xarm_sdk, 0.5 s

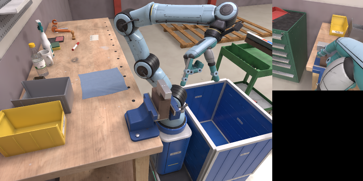R 274 211 241, 4 48 -88, 100 -8 0, 78, tips 18 -13 147, 25 124 148, 7 42 86, -10 39 80, -23 40 74. Camera 636 685 639, -18 -75 -63, -97 25 -2
arm.set_servo_cartesian([274.0, 211.5, 241.1, 179.9, -28.9, 85.6])
arm.set_gripper_position(583)
arm.move_thumb(17.9, -12.9, 146.9)
arm.move_index(25.0, 124.1, 148.4)
arm.move_middle(6.8, 42.3, 85.6)
arm.move_ring(-10.4, 39.4, 79.8)
arm.move_little(-23.3, 40.2, 74.2)

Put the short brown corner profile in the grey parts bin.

arm.set_servo_cartesian([330.8, 178.2, 260.1, 176.2, -24.2, 97.2])
arm.move_thumb(17.7, -12.6, 147.0)
arm.move_index(25.1, 124.1, 148.4)
arm.move_middle(6.8, 42.3, 85.5)
arm.move_ring(-10.6, 39.1, 80.5)
arm.move_little(-21.9, 40.4, 74.3)
